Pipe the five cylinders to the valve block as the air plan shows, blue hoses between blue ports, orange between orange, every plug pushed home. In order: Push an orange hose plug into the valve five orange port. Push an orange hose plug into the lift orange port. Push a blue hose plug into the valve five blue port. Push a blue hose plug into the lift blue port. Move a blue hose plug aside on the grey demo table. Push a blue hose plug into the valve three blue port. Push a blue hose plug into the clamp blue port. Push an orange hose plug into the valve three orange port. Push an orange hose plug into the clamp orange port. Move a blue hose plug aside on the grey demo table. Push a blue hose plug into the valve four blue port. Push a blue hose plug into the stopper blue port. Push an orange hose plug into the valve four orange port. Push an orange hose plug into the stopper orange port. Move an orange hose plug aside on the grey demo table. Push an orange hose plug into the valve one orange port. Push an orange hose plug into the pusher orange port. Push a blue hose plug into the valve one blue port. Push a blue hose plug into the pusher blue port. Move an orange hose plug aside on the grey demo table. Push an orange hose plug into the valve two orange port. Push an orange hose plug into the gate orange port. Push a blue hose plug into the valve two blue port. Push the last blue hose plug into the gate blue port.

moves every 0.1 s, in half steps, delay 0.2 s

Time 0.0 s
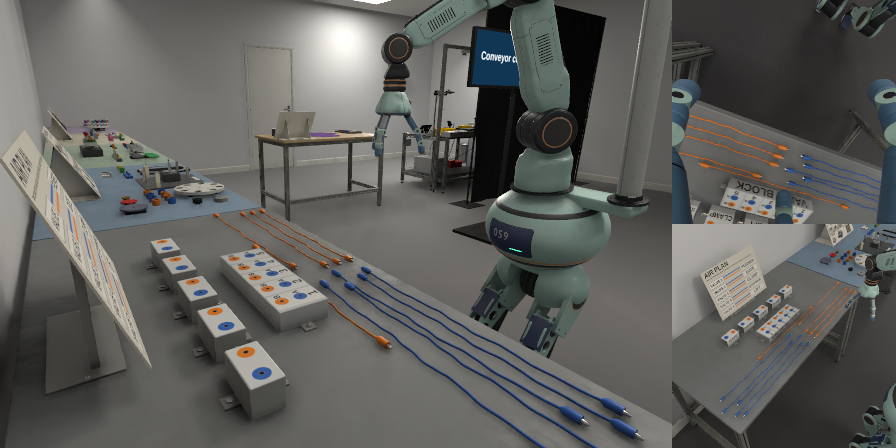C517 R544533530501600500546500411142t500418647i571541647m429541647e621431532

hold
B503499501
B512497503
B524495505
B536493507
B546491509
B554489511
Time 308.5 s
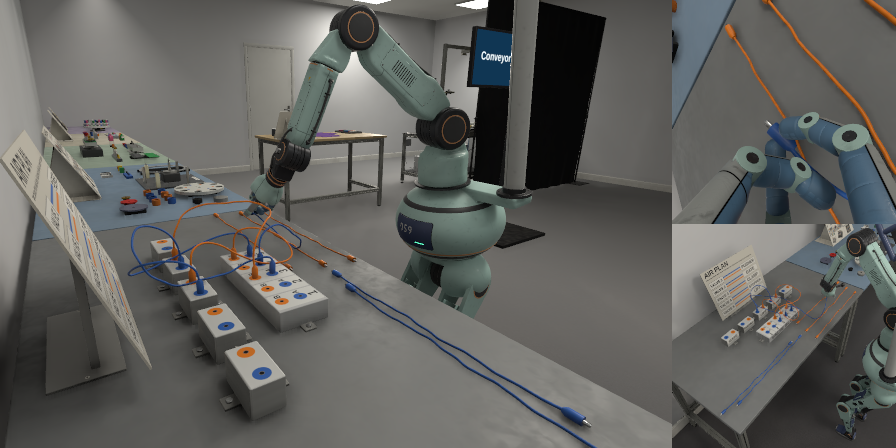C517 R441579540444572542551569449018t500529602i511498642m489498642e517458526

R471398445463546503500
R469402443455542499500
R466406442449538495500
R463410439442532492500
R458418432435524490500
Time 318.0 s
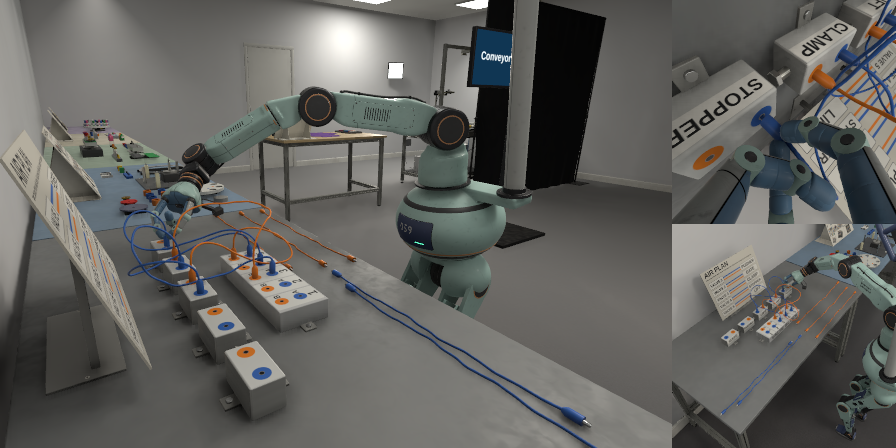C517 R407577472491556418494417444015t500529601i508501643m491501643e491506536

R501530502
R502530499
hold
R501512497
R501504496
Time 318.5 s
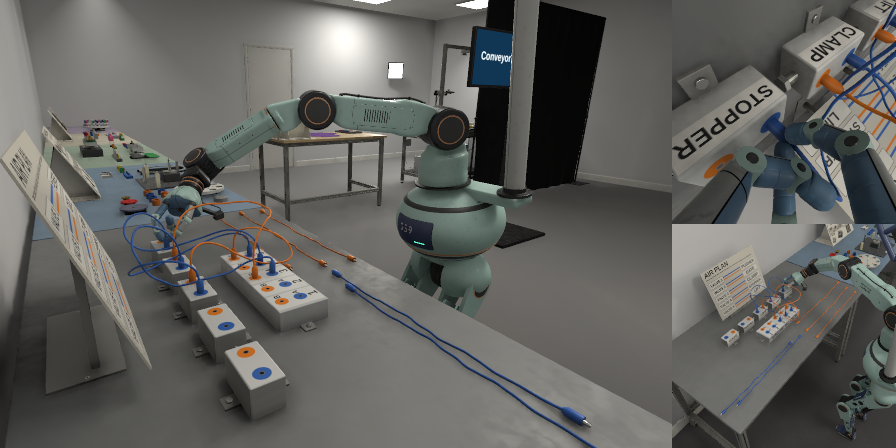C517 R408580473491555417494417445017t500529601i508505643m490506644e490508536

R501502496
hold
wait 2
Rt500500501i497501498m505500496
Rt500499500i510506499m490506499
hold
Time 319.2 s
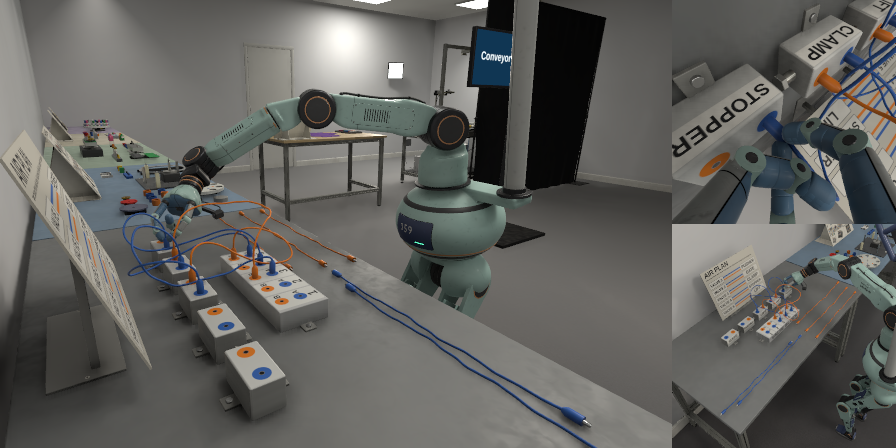C517 R407579472491556418494417444015t500528602i508502642m490503644e491507536

Rt500500499i510505498m490505498
Ri506504502m495503501
Rt500501500i500501504m501500503
Rt500500501i496499503m505499503
Rt500500501i496499503m505499503
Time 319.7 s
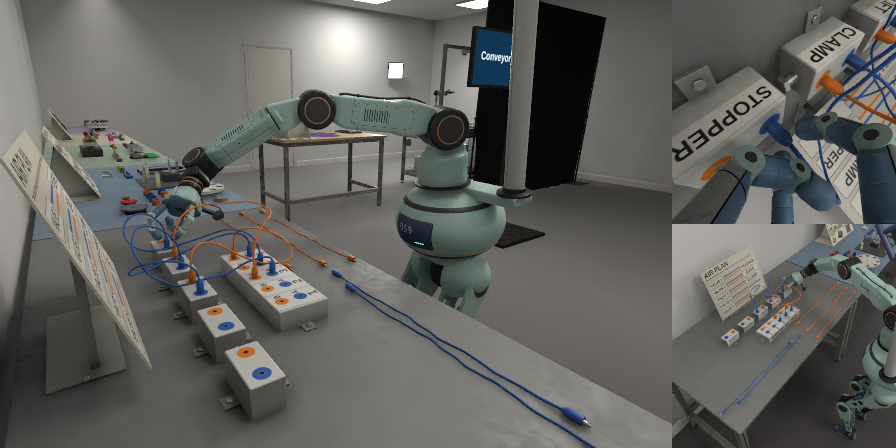C517 R408580472491556418494417444031t500528601i519509641m480510642e491507536

hold
hold
hold
R502480529
R506454557
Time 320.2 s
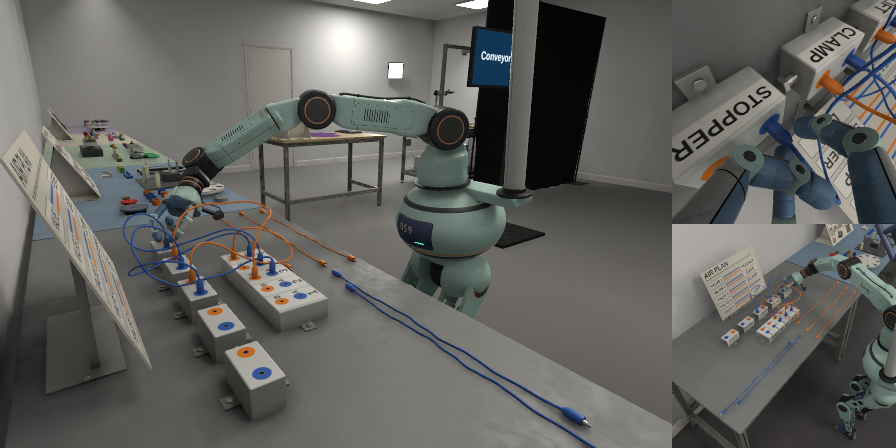C517 R408580472491556418494417444027t500528602i516509646m484509646e491507536

R506424557
R504406539
R501402519
R502414506
R501450502
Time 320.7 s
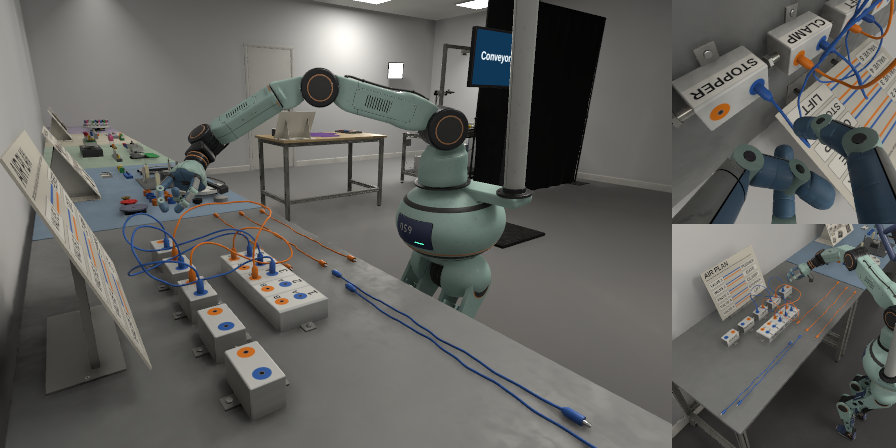C517 R409562483491556418494417444027t500528602i516509646m485509646e493493541

R500482500
hold
hold
hold
hold
R511468500499502498500
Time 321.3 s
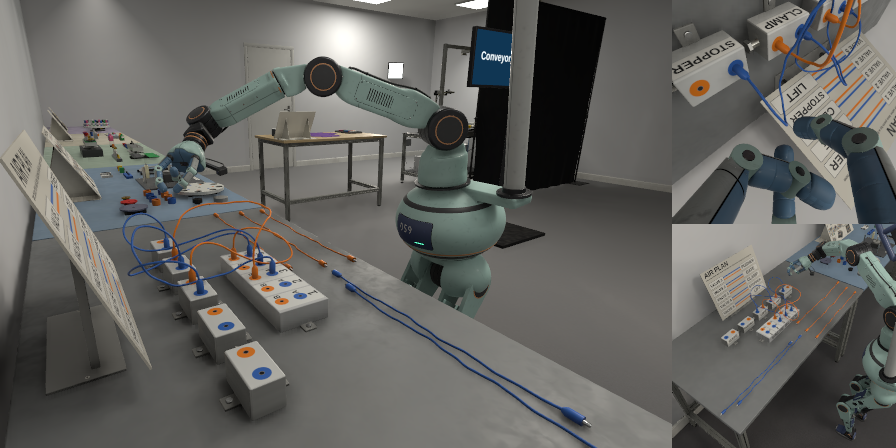C517 R409553483491556418494417444027t500528602i516509646m485509646e495486542

R526440501501508491500
R560442501509524471500
R592466500516540450500
R609482501518550440500
R611492500520550439500
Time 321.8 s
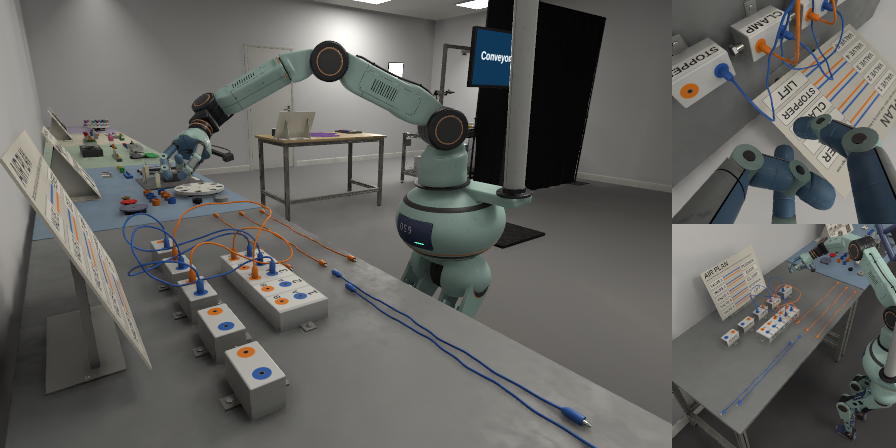C517 R415544484490559420481420444027t500528602i516509646m485509646e501473541

R611496500520550437500
R611498500520550437500
R609500501520550437500
R608502499520550437500
R606510499520552437500
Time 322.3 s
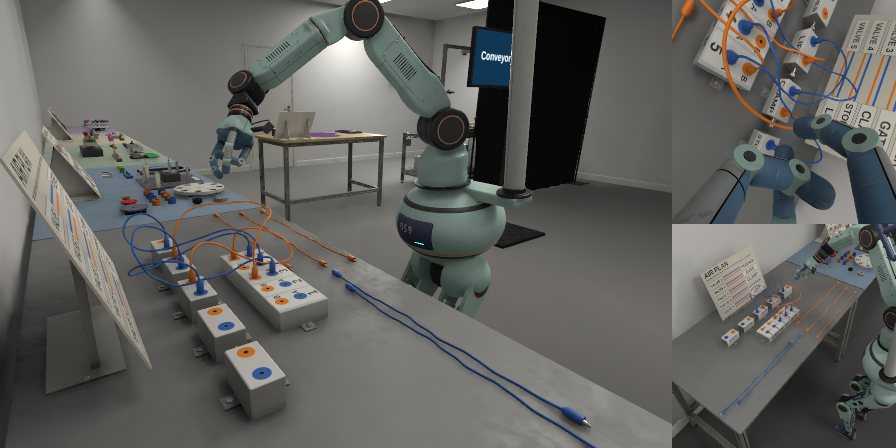C517 R445542484494576435420457458027t500528602i516509646m485509646e522449537

R604520500518552438500
R601538501517550436500
R590554501517550436500
R573572501520550437500
R558586500520550437500
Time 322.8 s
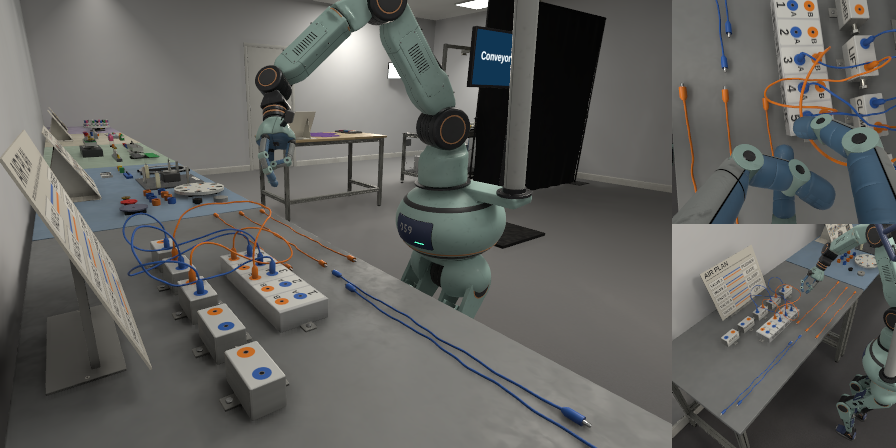C517 R474547484512584446401515502027t500528602i516509646m485509646e533442535

R542598499518550440500
R528602500517548443500
R520594501514540452500
R516580503509530467500
R515564501504516482500
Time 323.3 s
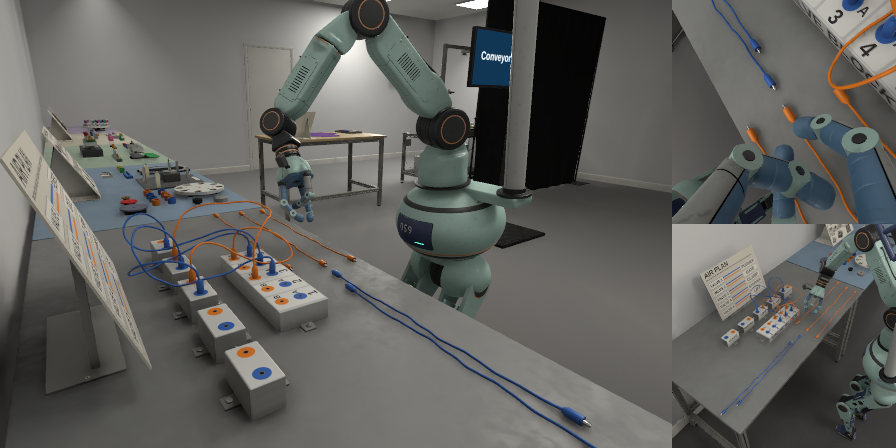C517 R489570483535578449437560548027t500528602i516509646m485509646e520453530

R513548502
R506526500
R502510499501500502500
hold
hold
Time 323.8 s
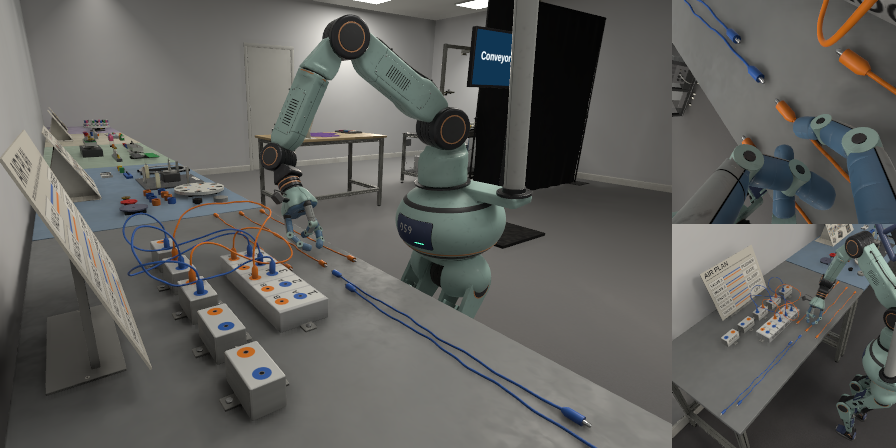C517 R493586483541574447455567558027t500528602i516509646m485509646e510464528

hold
hold
R510504488500506500500
R521510475500510500500
R526512471502512499500
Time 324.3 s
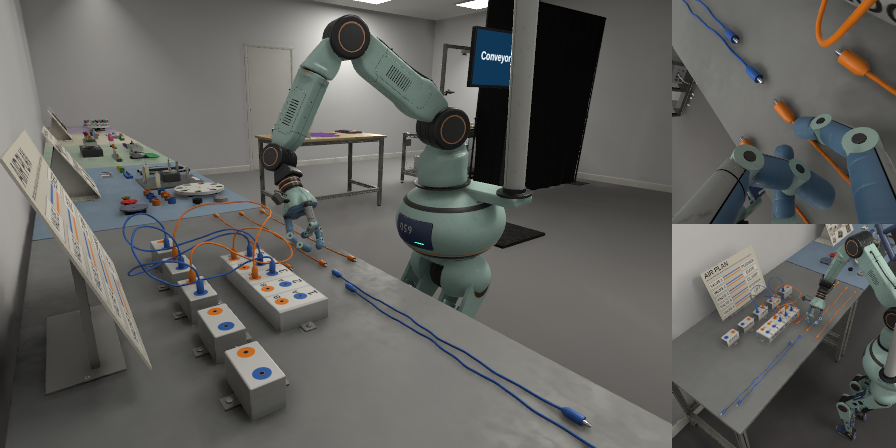C517 R493586483540574446455567559027t500528602i516509646m485509646e510464528

R525514474500512500500
R515520484500508500500
R505526496
R500526500
R500524500
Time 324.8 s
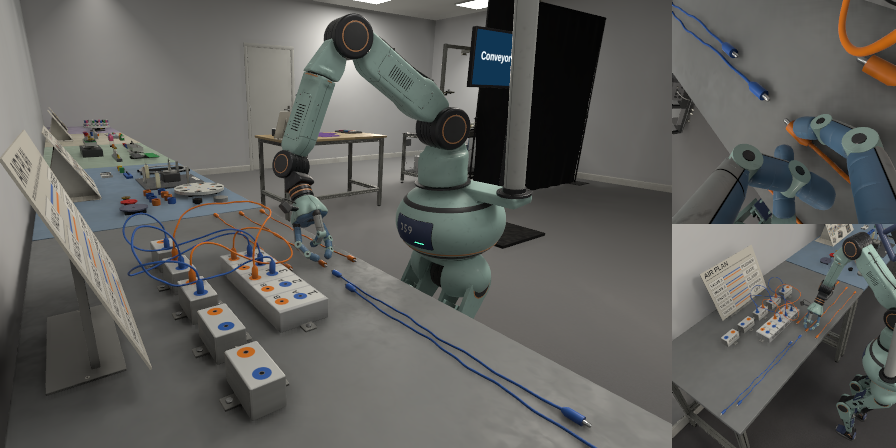C517 R498590477536574444461567563027t500528602i516509646m485509646e512464524

R500514500
Ri500502502m500503502
Ri500505503m499506503
Ri500508504m499509504
R501506497i501511504m498512504
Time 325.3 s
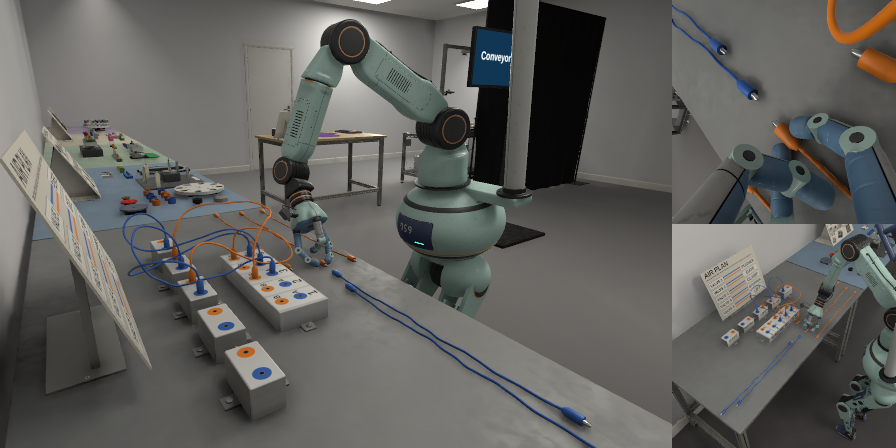C517 R498594477536574443460567563024t500528602i515506646m486505646e510468524

Ri502514504m498515504
Ri491503500m509504500
Ri480492488m521492488
hold
Ri483496489m517496489
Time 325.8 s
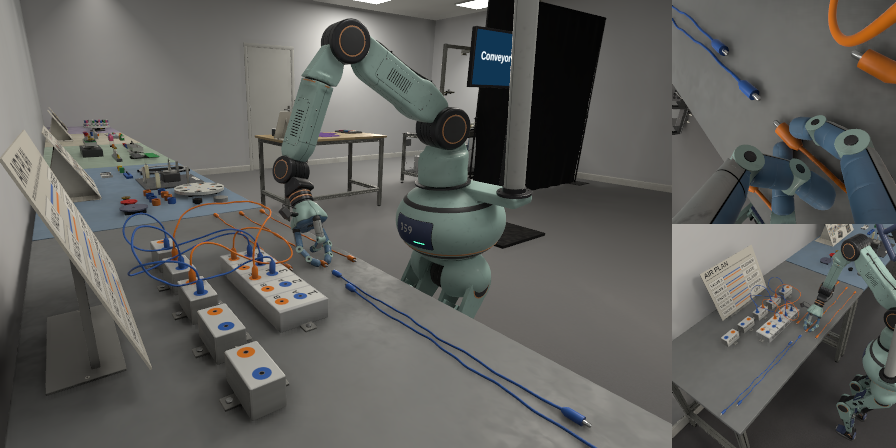C517 R498593477535574443460567563021t500528602i512506647m488506647e510467524

Ri484500492m516500492
hold
Rm515502494
hold
hold
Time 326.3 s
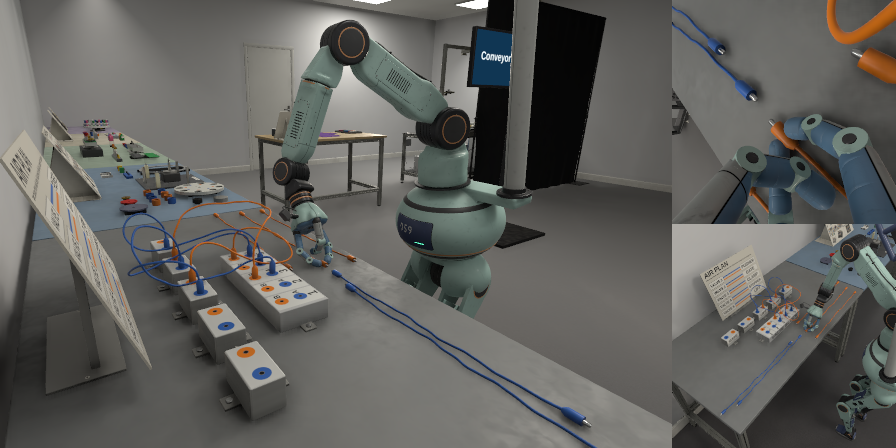C517 R498594477536574443460567563018t500528602i512502645m489501644e509468523

hold
Ri482494488m518494488
Ri481493487m519494487
Ri481494488
Rm518498490
Ri482497490m517500492
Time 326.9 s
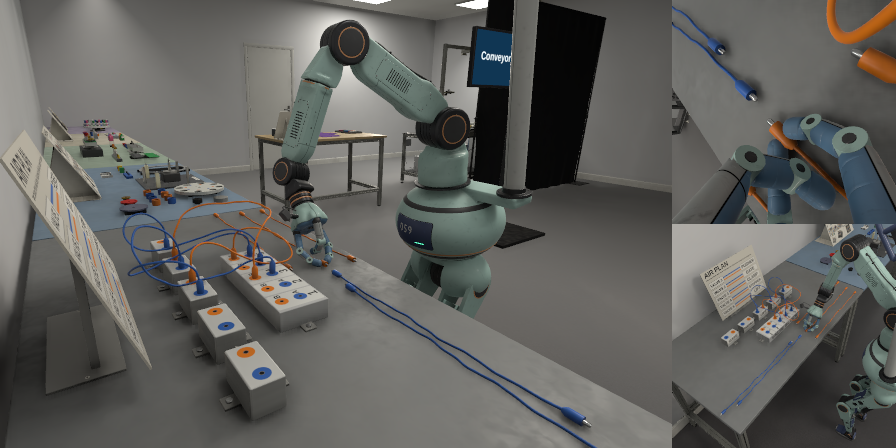C517 R498594477536574443460567563018t500528602i512500644m489499643e509468523

hold
Rt500500499
hold
hold
Ri486499495m514500495
Rt500500501i480495487m520497487
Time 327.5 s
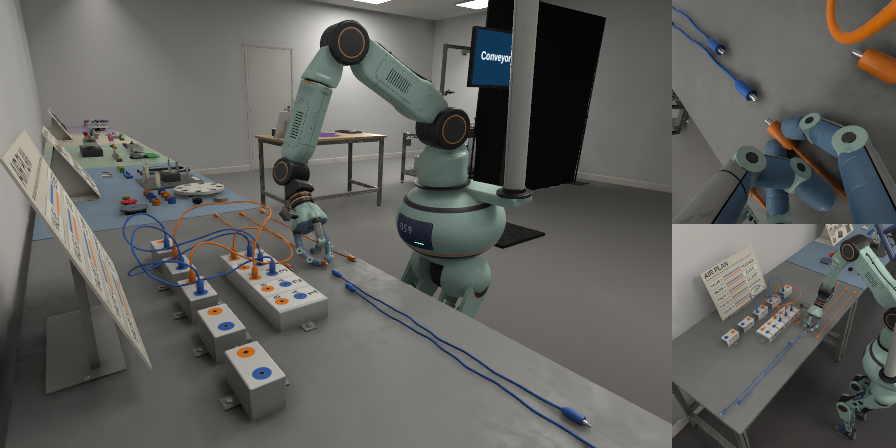C517 R498594477536574443461567563018t500528601i512500644m490498642e509468523

hold
Ri479494486
Rm518500490
hold
Rm518502491
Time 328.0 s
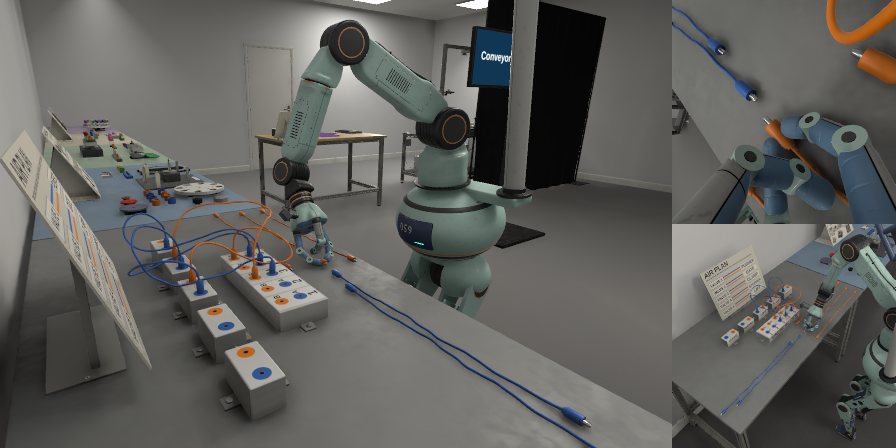C517 R498594477536574443460567563018t500528602i512499644m491495640e509468523

hold
hold
R500474500
R502444499501498502500
R506420493508492516500
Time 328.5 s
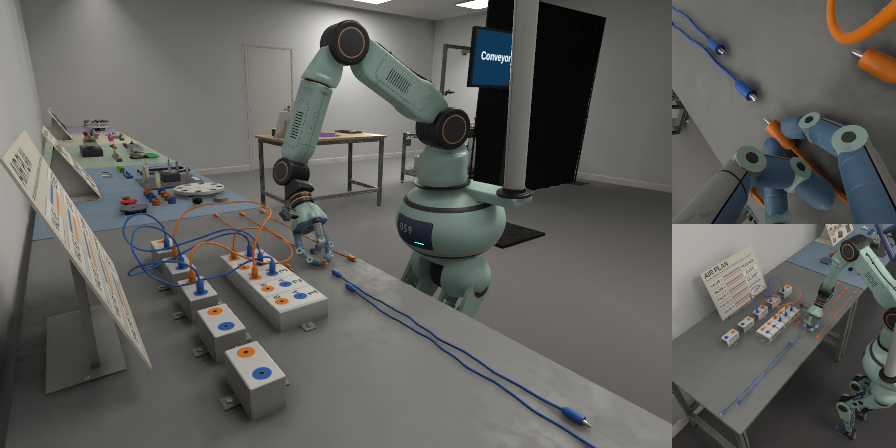C517 R498594477536574443461567563018t500528602i512499644m491495640e509468523

R514410480515486531500
R534420453524480542500
R552442428529476549500
R556464414526476548500
R552476409523478545500
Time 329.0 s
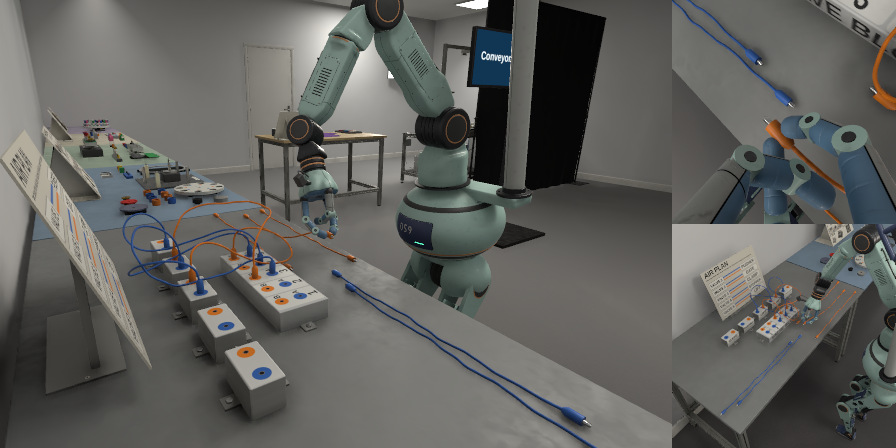C517 R503574470521589459439545565018t500528602i512499644m491495640e529448522

R523474417522478543500
R482462434522478543500
R447454453523478545500
R421452476524478549500
R404452493526476552500
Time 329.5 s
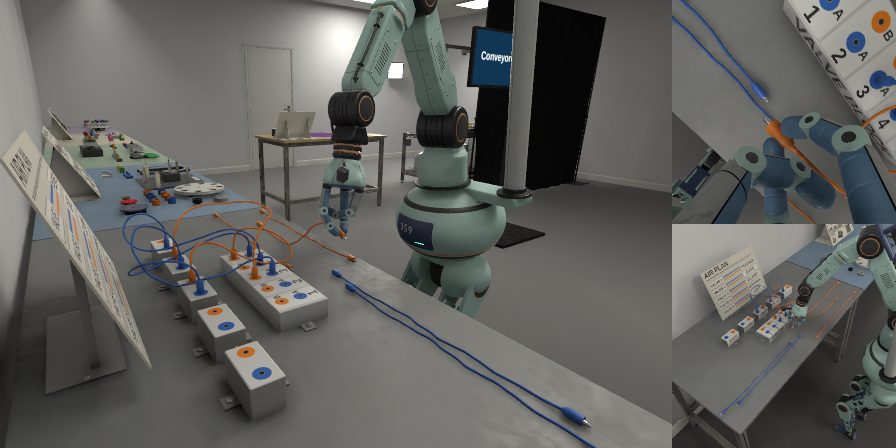C517 R506565450488598482416499554018t500528602i512499644m491495640e547442513

R396452502528476554500
R394456507529476555500
R393462509530476557500
R393476509531476555500
R397510510531476555500
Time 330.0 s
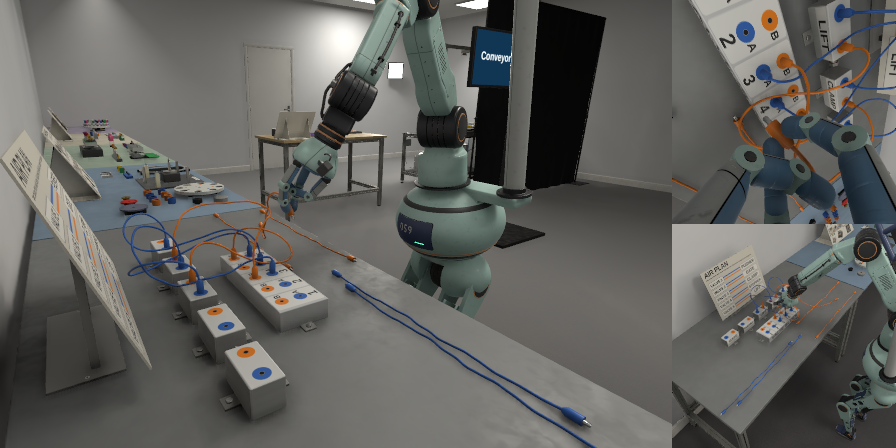C517 R478552450445584498419448528018t500528602i512499644m491495640e548444509

R412546509526478548500
R441578507515488529500
R469594507506496511500
R486592507
R498578505
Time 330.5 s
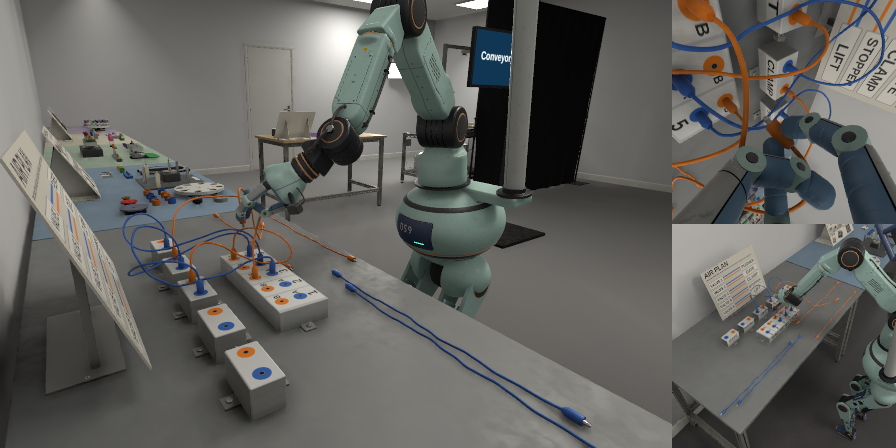C517 R456560451419559501441419502018t500528602i512499644m491495640e539456499

R509558497
R516536492
R511518494
hold
hold
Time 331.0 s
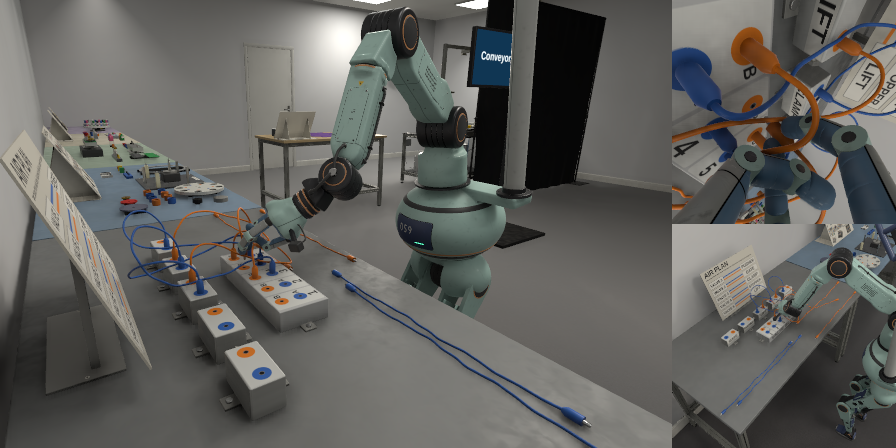C517 R457576450419558501442419501018t500528602i512499644m491495640e534467491

hold
hold
hold
hold
hold
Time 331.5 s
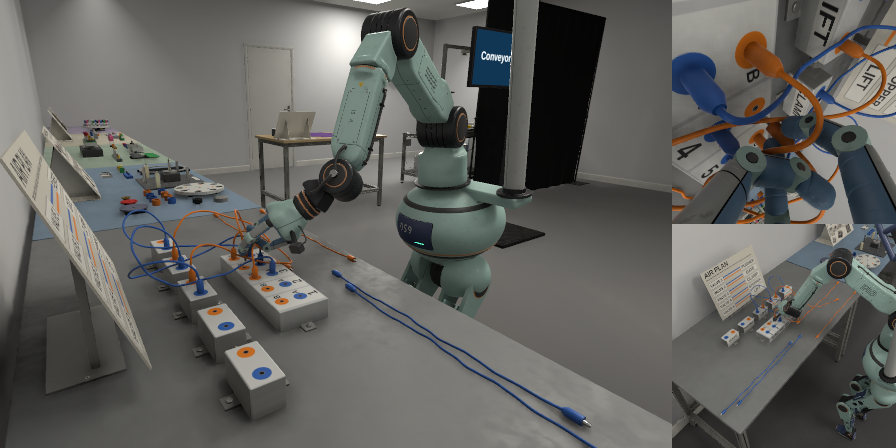C517 R457576450419558501442419501018t500528602i512499644m491495640e534468491

hold
R499510503507498512500
R496518501511494524500
R499516498509496518500
R502506499503498508500
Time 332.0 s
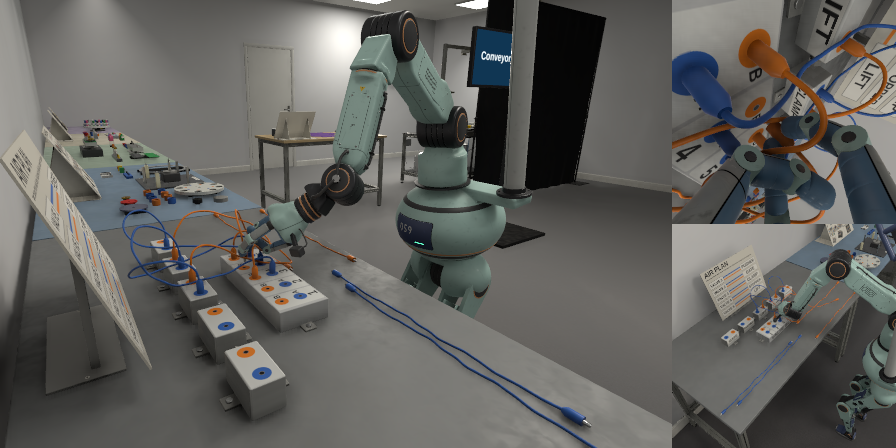C517 R457578450416554502446416498018t500528602i512499644m491495640e534469490

hold
hold
R499506498
R499510498
R499512498
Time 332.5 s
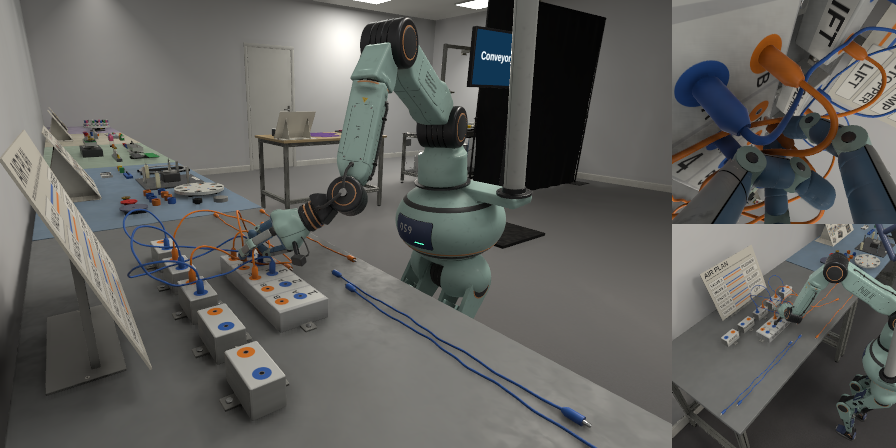C517 R457579450413549502451413495018t500528602i512499644m491495640e533473487

R500512500
R500508500
hold
hold
R502510499
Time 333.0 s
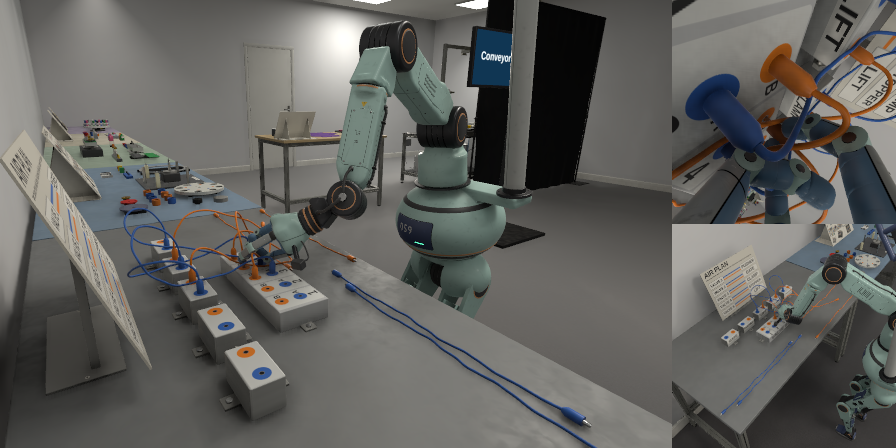C517 R457581450413549501451413495018t500528602i511500644m490496641e533474486

R502514499
R502516499
R501514497
R499508498
R497502499
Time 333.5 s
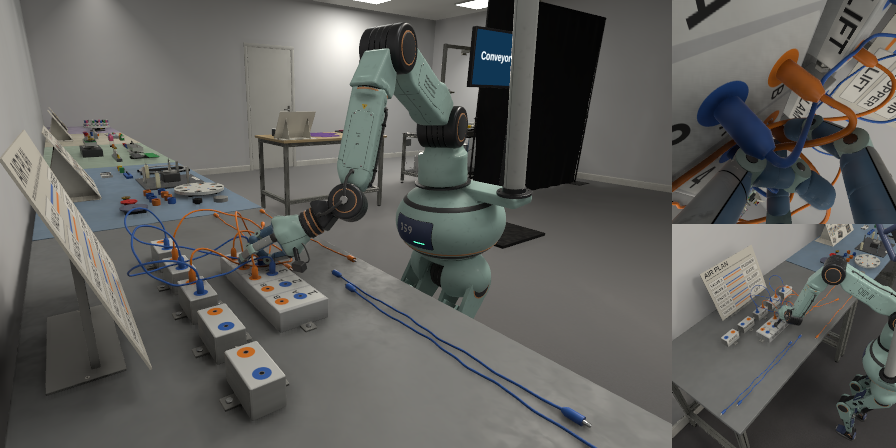C517 R457582450413549501451413496017t500528602i511503644m490499641e533475486

hold
hold
hold
Ri510506499m489506500
Rm490506499
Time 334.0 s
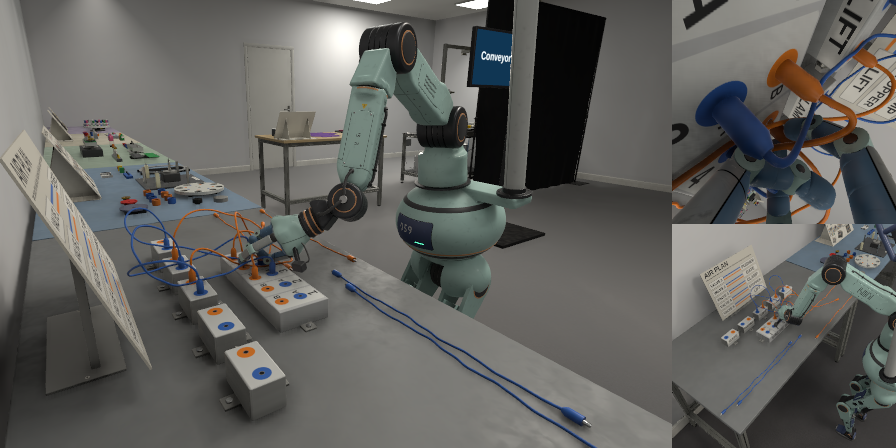C517 R457582450413549501451413496017t500528602i511502644m490498641e533475486

Rt500500499i510505498m490506498
Ri506503501m492506502
Ri499501503m500504505
Ri496500503m506501503
Rt500500501i496499503m506500503
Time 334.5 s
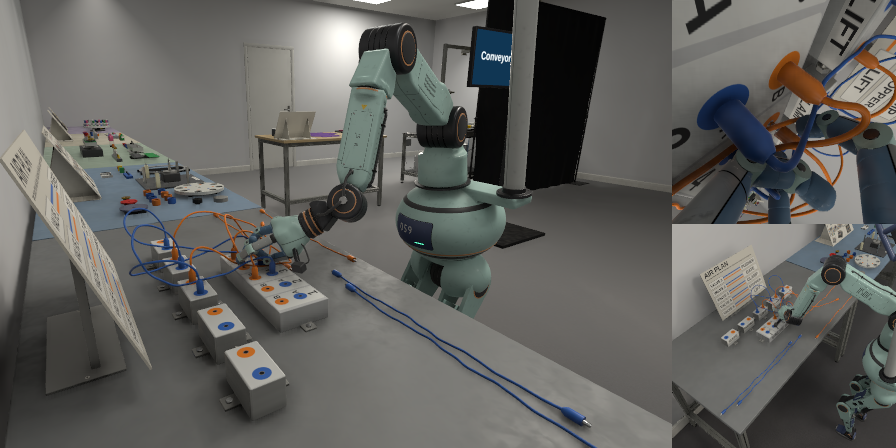C517 R457582450413549502451413495032t500528601i520509643m479506641e532476486

Rm504501503
R500500500i499499501
hold
hold
hold
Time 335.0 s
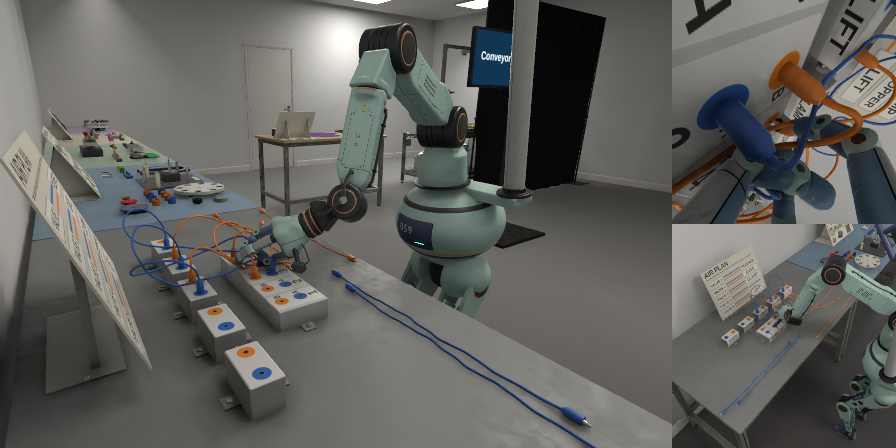C517 R457582450413549502451413495027t500528602i515509646m484509647e533476486

hold
hold
hold
hold
hold
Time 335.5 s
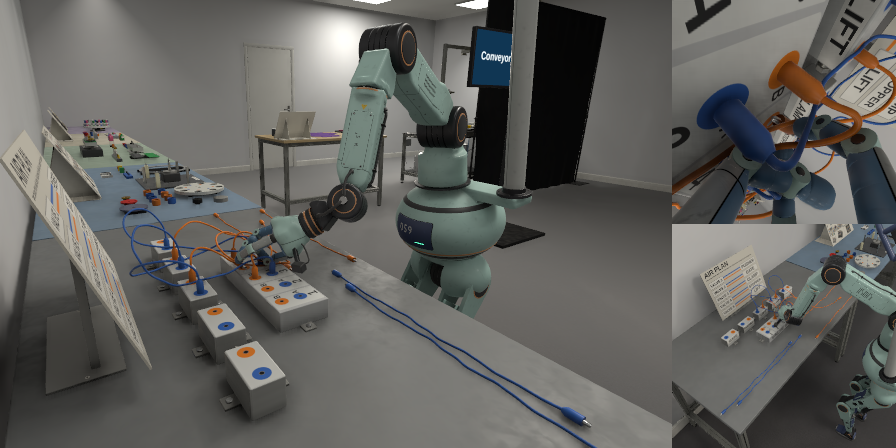C517 R457582450413549502451413495026t500528602i515509646m485509647e533475486

hold
hold
hold
hold
hold
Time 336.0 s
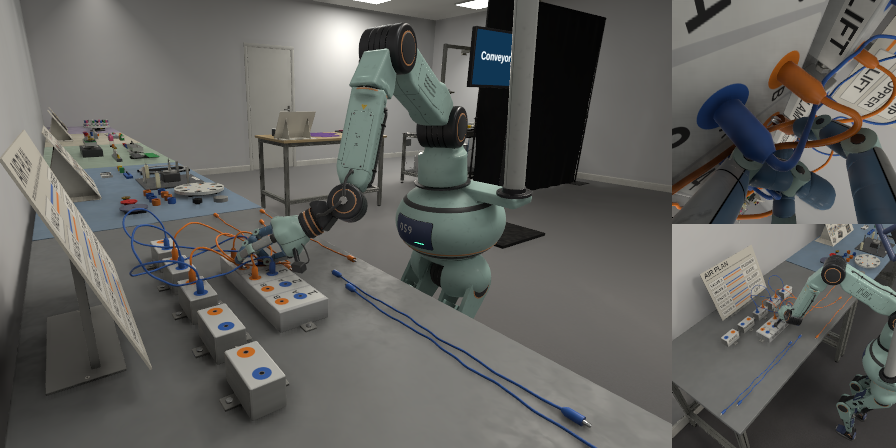C517 R457582450413549502451413495026t500528602i515509646m485509647e533476486

R530484500
R555462499
R558434500
R545416501
R523412500
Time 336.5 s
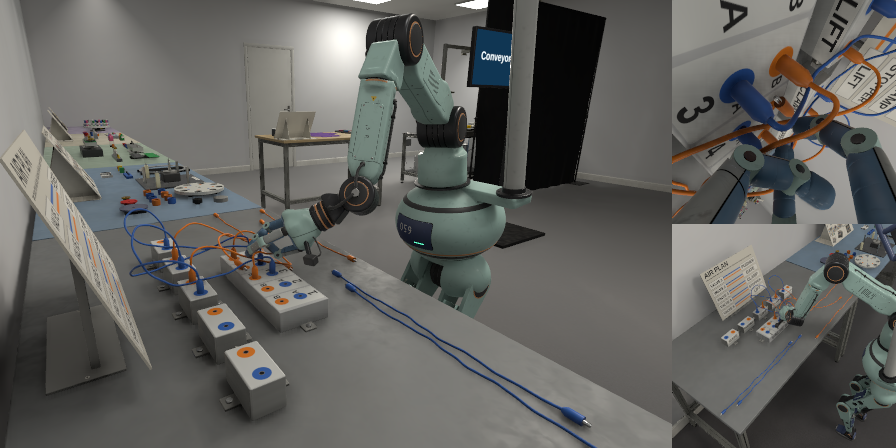C517 R464577450413549501451413495027t500528602i515509646m485509647e536471486

R506434500
R500468500
hold
hold
R500500500
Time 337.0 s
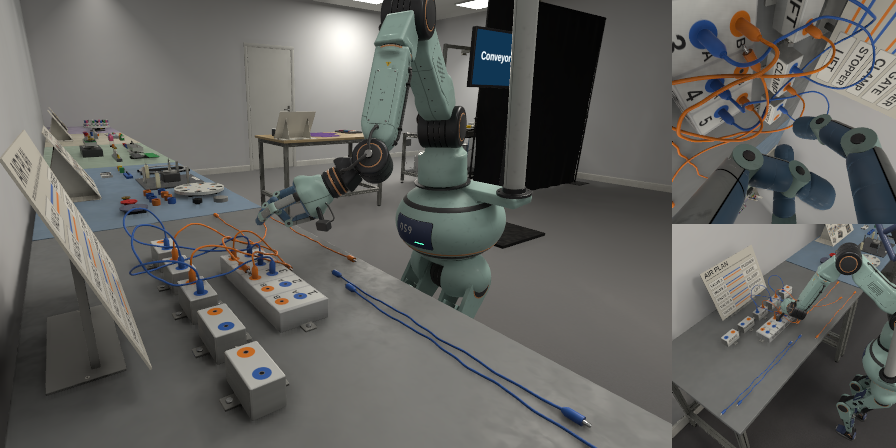C517 R469561450413549502451413495027t500528602i515509646m485509647e544458493

hold
hold
R499472498
R499448496
R501460497
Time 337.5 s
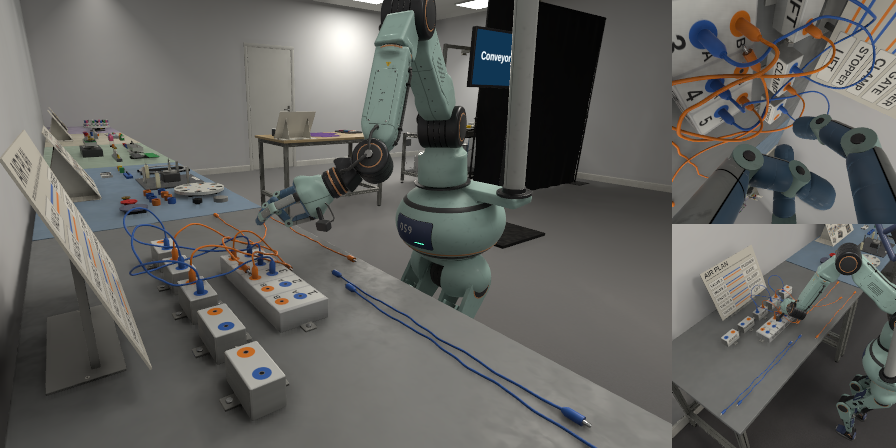C517 R469560450413549502451413495027t500528602i515509646m485509647e544458493

hold
hold
hold
hold
hold
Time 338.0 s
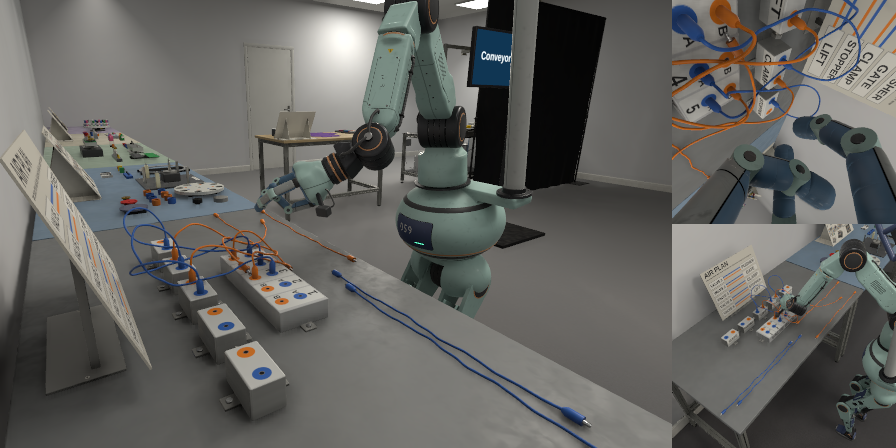C517 R469553449413549502451413495027t500528602i515509646m485509647e546454496

hold
hold
hold
R498472501495504493500
R492448503491512482500
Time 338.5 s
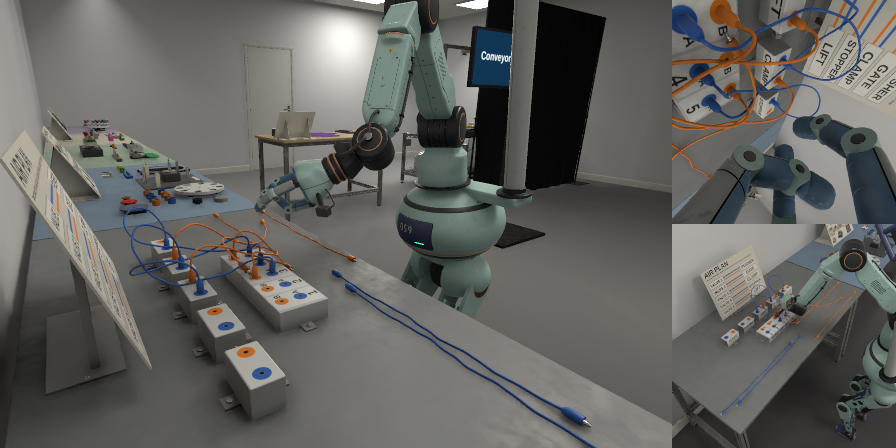C517 R469553449413549502451413495027t500528602i515509646m485509647e546454496

R478450510482522464500
R463468516473530448500
R452480515469534443500
R447488517468536441500
R447496519468536441500
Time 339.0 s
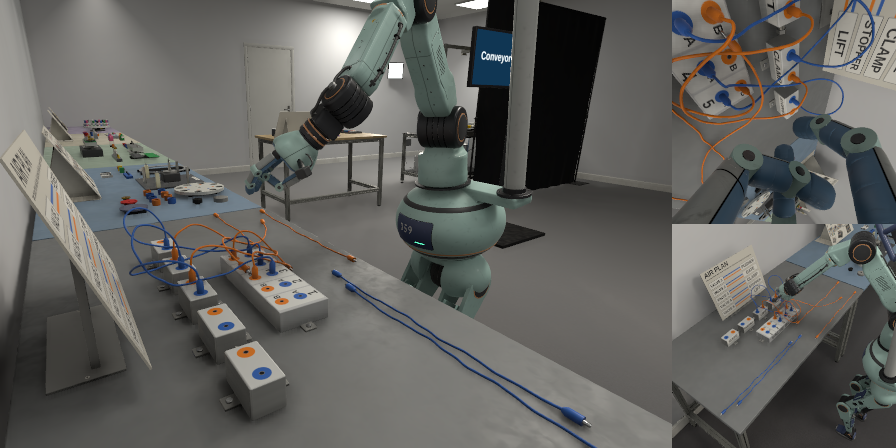C517 R464545452432573506429432519027t500528602i515509646m485509647e546447505

R448498521468536441500
R449502523468536441500
R449504523467534440500
R449504523467534440500
R451506522467536440500
